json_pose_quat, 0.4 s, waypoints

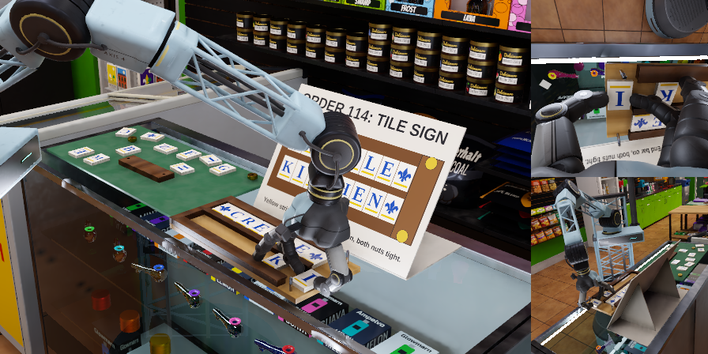R 809 -150 22, -12 11 -99, -71 69 17, 32, tips 0 -29 158, 30 104 171, 0 26 161, -30 104 171. Camera 818 -1238 678, -7 92 -39, 100 8 1
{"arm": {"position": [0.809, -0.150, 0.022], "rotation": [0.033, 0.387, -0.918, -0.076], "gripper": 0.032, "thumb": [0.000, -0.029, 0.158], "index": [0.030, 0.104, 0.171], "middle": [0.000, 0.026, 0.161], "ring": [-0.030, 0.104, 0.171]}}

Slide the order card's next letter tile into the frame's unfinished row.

{"arm": {"position": [0.797, -0.139, 0.017], "rotation": [0.032, 0.388, -0.919, -0.070], "gripper": 0.017, "thumb": [0.000, -0.026, 0.157], "index": [0.030, 0.107, 0.171], "middle": [0.000, 0.021, 0.159], "ring": [-0.030, 0.107, 0.170]}}
